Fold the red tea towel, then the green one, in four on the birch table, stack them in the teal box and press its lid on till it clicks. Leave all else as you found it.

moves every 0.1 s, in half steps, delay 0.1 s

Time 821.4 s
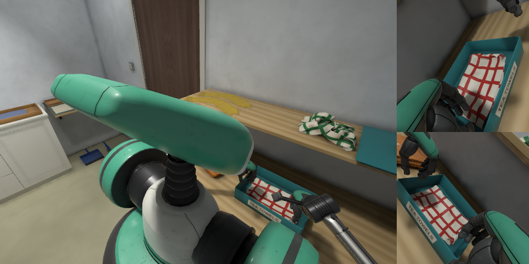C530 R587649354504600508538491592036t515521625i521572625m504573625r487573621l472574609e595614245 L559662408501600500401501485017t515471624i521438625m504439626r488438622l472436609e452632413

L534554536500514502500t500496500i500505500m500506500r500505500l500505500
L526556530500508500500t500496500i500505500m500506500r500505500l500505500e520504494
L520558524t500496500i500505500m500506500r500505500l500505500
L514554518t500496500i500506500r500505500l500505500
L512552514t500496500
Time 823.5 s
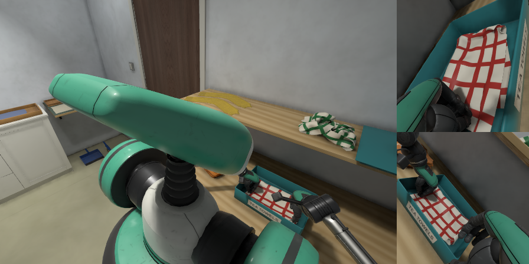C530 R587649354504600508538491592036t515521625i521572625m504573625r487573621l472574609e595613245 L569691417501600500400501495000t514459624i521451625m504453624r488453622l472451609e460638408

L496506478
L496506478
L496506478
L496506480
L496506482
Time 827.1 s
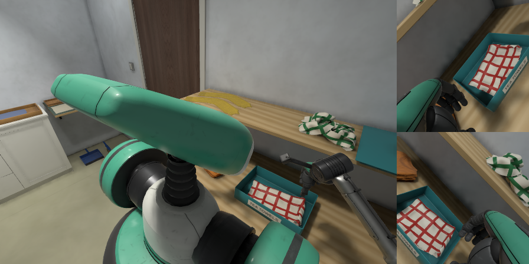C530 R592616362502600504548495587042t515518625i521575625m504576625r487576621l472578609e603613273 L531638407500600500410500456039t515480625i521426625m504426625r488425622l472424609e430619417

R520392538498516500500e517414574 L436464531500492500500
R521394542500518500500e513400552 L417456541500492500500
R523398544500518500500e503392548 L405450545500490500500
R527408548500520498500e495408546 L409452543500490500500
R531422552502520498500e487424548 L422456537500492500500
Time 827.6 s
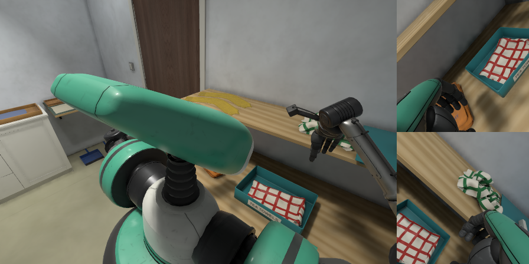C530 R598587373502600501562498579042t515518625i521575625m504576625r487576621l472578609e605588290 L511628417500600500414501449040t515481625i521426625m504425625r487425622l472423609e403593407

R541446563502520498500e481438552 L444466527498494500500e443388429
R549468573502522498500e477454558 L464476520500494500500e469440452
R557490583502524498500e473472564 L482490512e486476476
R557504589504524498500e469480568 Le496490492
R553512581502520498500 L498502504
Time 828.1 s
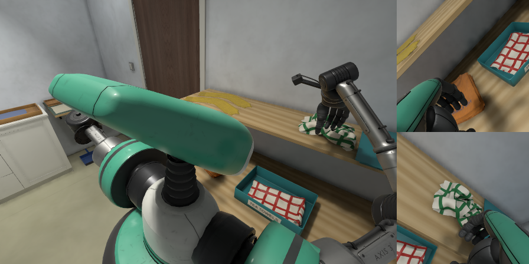C530 R611577391502600501576498564042t515518625i521575625m504576625r487576621l472578609e598576306 L500621422500600500416501446040t515481625i521426625m504425625r487425622l472423609e395576396

R545508569502518498500
R533506548502514498500
R522504530504508498500
R512504514
hold
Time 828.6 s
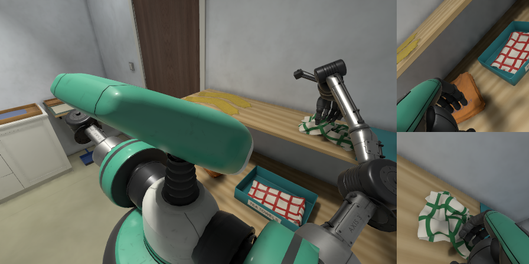C530 R620579405503600501584497554042t515518625i521575625m504576625r487576621l472578609e591573317 L500621422500600500416500446040t515481625i521426625m504425625r487425622l472423609e395576396

hold
R500500500
hold
B506505500
B515513500
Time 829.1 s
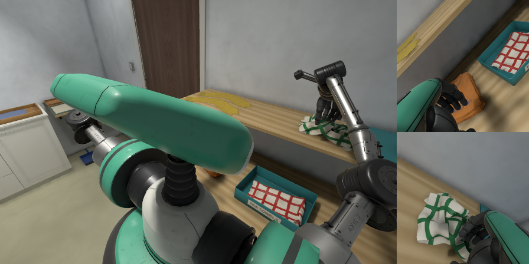C530 R620579405503600502584496554042t515518625i521575625m504576625r487576621l472578609e592574318 L500621422500600500416500446040t515481625i521426625m504425625r487425622l472423609e395576397

B522521499
B525524499
B523522500
B515514500
hold
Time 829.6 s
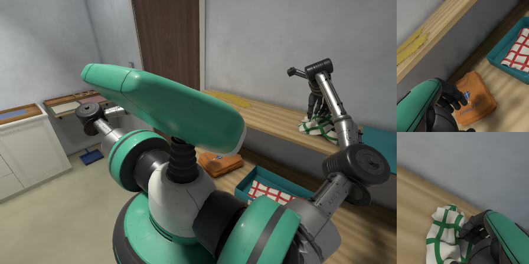C530 R620580423503600501584497554042t515518625i521575625m504576625r487576621l472578609e591574333 L499622440500600499416500446040t515481625i521426625m504425625r487425622l472423609e395576412

hold
hold
hold
R498504512498500500500 L500504510498500500500
hold
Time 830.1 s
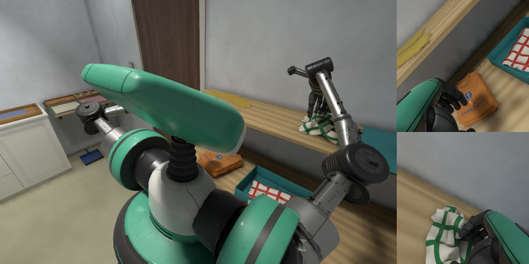C530 R620579421503600502584496554042t515518625i521575625m504576625r487576621l472578609e591573333 L500621438500600500416500446040t515481625i521426625m504425625r487425622l472423609e395576413

hold
hold
hold
hold
R498504502500496500500t500503500i500499500r500498500l500498500
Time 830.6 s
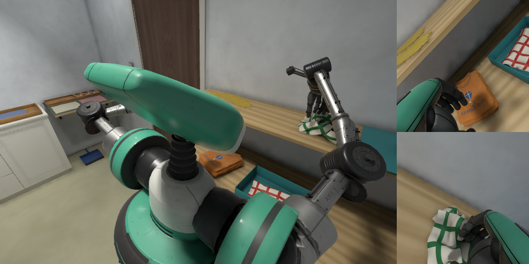C530 R620579421503600502584496554042t515518625i521575625m504576625r487576621l472578609e591573333 L500621438500600500416500446040t515481625i521426625m504425625r487425622l472423609e395576413

R496510502500492500500t501508499i500497500m500498500
R492514496500486500500t500502500i500498500
R488520494500478500500
R486526494500474500500
R486530496500472500500
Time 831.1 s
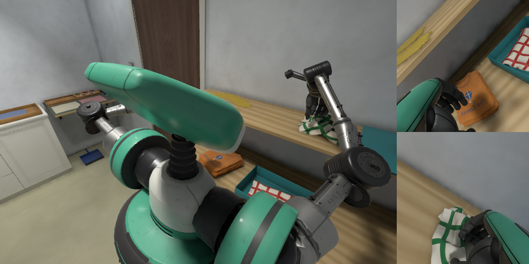C530 R618583421503600502576496565037t515521625i521573625m504574625r487574621l472576609e595578329 L500621439500600500416500446040t515481625i521426625m504425625r487425622l472423609e395576413

R490536496500474502500
R494540496500478502500
R498540498500484502500
R502538498500490500500
R502532498500494500500
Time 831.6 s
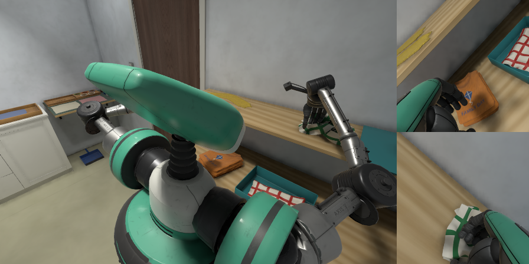C530 R616593420502600503562497578037t515521625i521573625m504574625r487574621l472576609e599586324 L500621439500600500416500446040t515481625i521426625m504425625r487425622l472423609e395576413

R502526498
R500516500
R500510500
hold
hold
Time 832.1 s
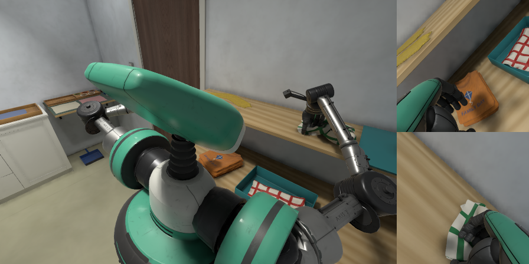C530 R616598420502600503561496579037t515521625i521573625m504574625r487574621l472576609e599588323 L500621439500600500416500446040t515481625i521426625m504425625r487425622l472423609e395576413

Rt500501500i500499500m500499500l500498500
R502504500t500505500i500495500m500495500r500496500l500495500
Rl500495500
Rt500506500i501495500m500495500r500496500l500495500
Rt500506500i501495500m500495500r500496500l500495500
Rt500506500i500495500m500495500r500496500l500495500
Rt500507499i500495500m500495500r500496500l500495500
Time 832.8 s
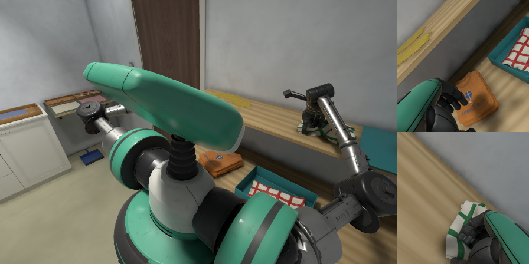C530 R616598420502600503561497579026t515525625i521566625m504566625r488568621l472568609e599588323 L500621439500600500416500446040t515481625i521426625m504425625r487425622l472423609e395576413

Rt500507499i500495500m500495500r500496500l501495500
Rt500506499i500495500m500495500r500496500l501495500
Rt500505500i500495500m500495500r500496500l500495500
R500504500t500504500i500495500m500495500r500496500l500495500
Rt500505500i500495500m500495500r500496500l500495500
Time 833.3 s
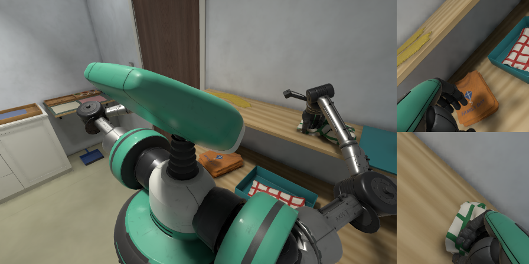C530 R616598420502600503561496579011t515532625i521558626m504559626r488562621l472561609e600588323 L500621439500600500416500446040t515481625i521426625m504425625r487425622l472423609e395576413

Rt500506500i500494500m500495500r500496500l500495500
Rt500506500i500494500m500495500r500496500l500495500
Rt500507499i500494499m500494499r500496500l500495500
Rt500509499i500493498m500494499r500496500l500495500
Rt500506499m500493499r500495500l500495500
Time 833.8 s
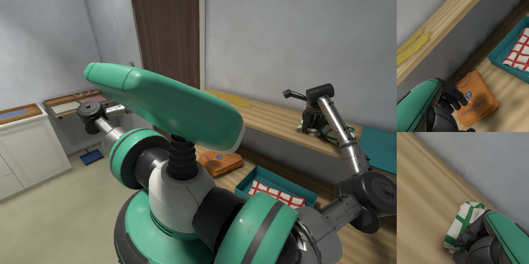C530 R616598420502600503561496579003t515534626i521551626m504553626r488556621l472553609e600588323 L500621439500600500416500446040t515481625i521426625m504425625r487425622l472423609e395576413

Rt501514496i499494498m500496498r500492500
Rt502526490i498488495m500492496r500493500
Rt504536483i497482492m501490494
Rt504537482m501489494
hold
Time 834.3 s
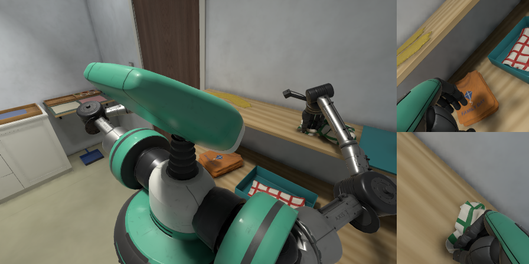C530 R616598420502600503561496579000t515536626i522548625m504552626r487547622l472549609e600588323 L500621439500600500416500446040t515481625i521426625m504425625r487425622l472423609e395576413

Rt504537483i497483492
hold
R502508500
Ri497482491m502489495
hold
Rm501489495
hold
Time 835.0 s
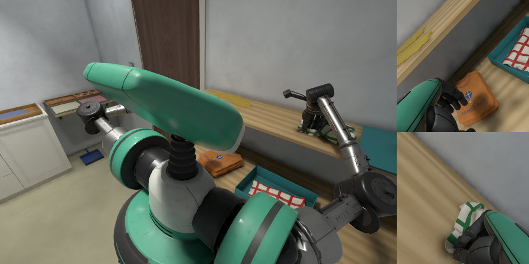C530 R616597420503600503561496579000t515537626i522549625m506552626r487547622l472549609e600588323 L500621438500600500416500446040t515481625i521426625m504425625r487425622l472423609e395576413

hold
R502510500
hold
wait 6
R502502496
R498492492
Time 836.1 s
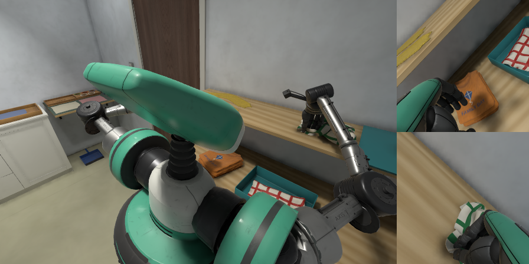C530 R616597420503600503561496579000t515537626i521549625m504551626r487547622l472549609e600588323 L499621439500600500416500446040t515481625i521426625m504425625r487425622l472423609e395576413

R494474488
R488456484e500474494
R482436480502498498500
R480422476506496496500
R480412476510494494500
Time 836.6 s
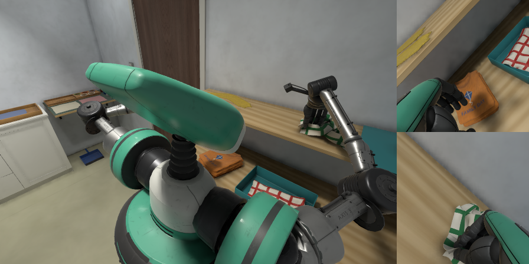C530 R613587416503600504560495580000t515538625i522550626m504550626r487547622l472549609e600582321 L500621439500600500416500446040t515481625i521426625m504425625r487425622l472423609e395576413

R480406474514492490500
R478400474518490488500
R476396474522488486500
R476396474522488486500e500470476
R476398474522488486500e498466480
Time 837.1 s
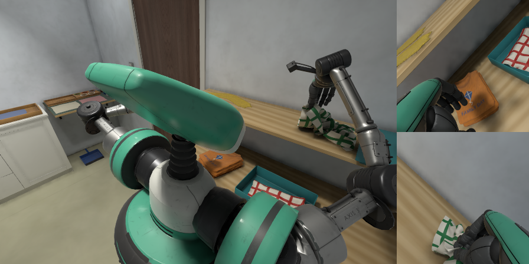C530 R608560410513597521551476582000t515538625i522550626m504550626r487547622l472549609e600574316 L500621439500600500416500446040t515481625i521426625m504425625r487425622l472423609e395576413

R472400472522488488500e496468486
R470406468520490490500e496474486
R466414462518490490500e496474484
R461420455516492490500
R459426451516492492500
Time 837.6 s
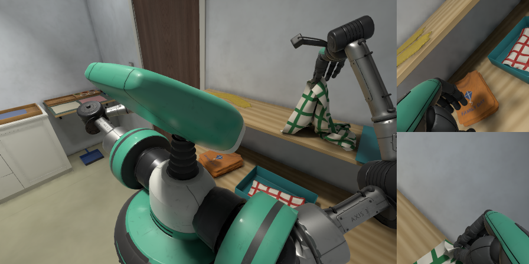C530 R600535402520590540539456580000t515538625i522550626m504550626r488547621l472549609e599567312 L500621439500600500416500446040t515481625i521426625m504425625r487425622l472423609e395577413

R459428451514492494500
R463436456512494494500
R466446464510494496500
R476462474508496498500
R486476484506498498500
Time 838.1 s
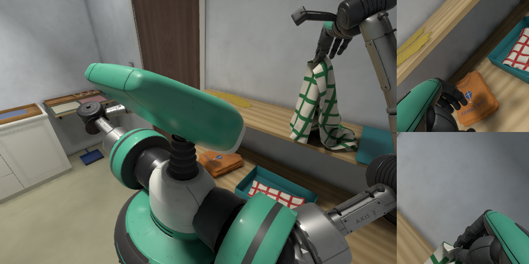C530 R590517391521583551532444577000t515538625i522550626m504550626r488547621l472549609e597562309 L500621439500600500416500446040t515481625i521426625m504425625r487425622l472423609e395577413

R494488492
hold
hold
hold
hold
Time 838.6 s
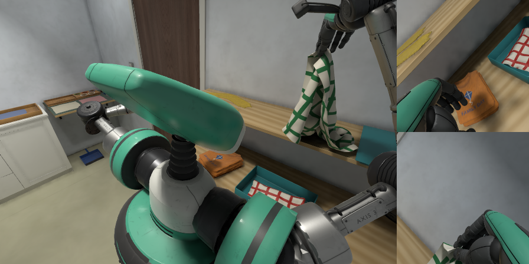C530 R589515389522582553531443576000t515538625i522550626m504550626r488547621l472549609e597561308 L500621439500600500416500446040t515481625i521426625m504425625r487425622l472423609e395577413

B499501500
B498505500
B495509500
B492513500
B489518500
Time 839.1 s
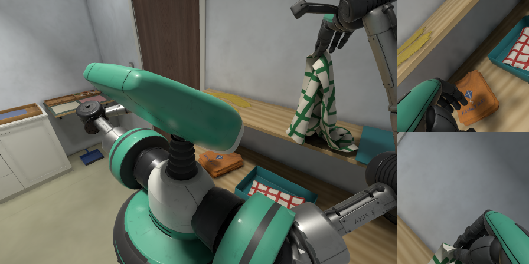C530 R587515390522582553531443576000t515538625i522550626m504550626r488547621l472549609e593561309 L497621439500600500416500446040t515481625i521426625m504425625r487425622l472423609e391577414

B487522500
R494498500 B484526500
B482529500
B480533500
B479536500
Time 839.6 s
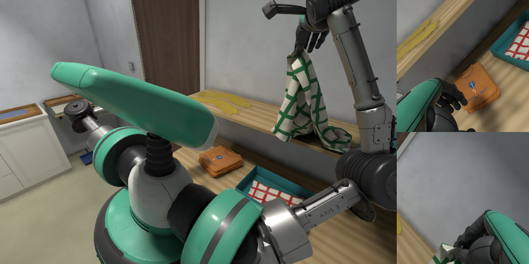C530 R571515393522582553531443576000t515538625i522550626m504550626r488547621l472549609e577561313 L482621442500600500416500446040t515481625i521426625m504425625r487425622l472423609e374577417

B477538500
B476540500
B475542500
B474543500
B473544500
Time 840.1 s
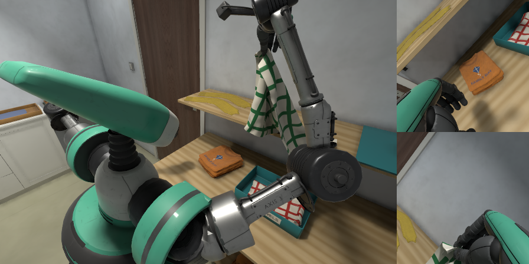C530 R546515398522582553531443576000t515538625i522550626m504550626r488547621l472549609e552561318 L457621447500600500416500446040t515481625i521426625m504425625r487425622l472423609e349577422

B473544499
B474544499
B474543500
B475542500
B476540500
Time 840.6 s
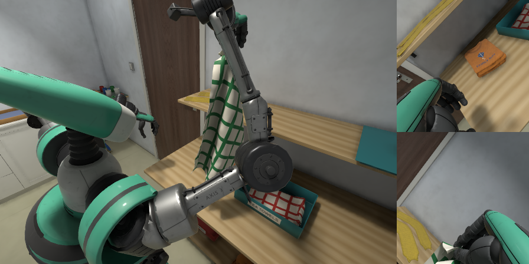C530 R519515403522582553531443576000t515538625i522550626m504549626r488547621l472549609e525561323 L430621453500600500416500446040t515481625i521426625m504425625r487425622l472423609e323577427

B477538500
B478536500
B480533500
B482529500
B485526500
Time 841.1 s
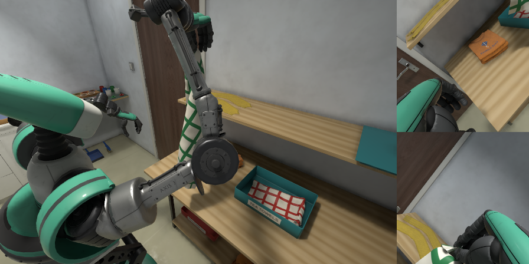C530 R496515408522582553531443576000t515538625i522550626m504549626r488547621l472549609e504561327 L407621457500600500416500446040t515481625i521426625m504425625r487425622l472423609e301577432

B487522500
B489518500
B492513500
B495509500
hold
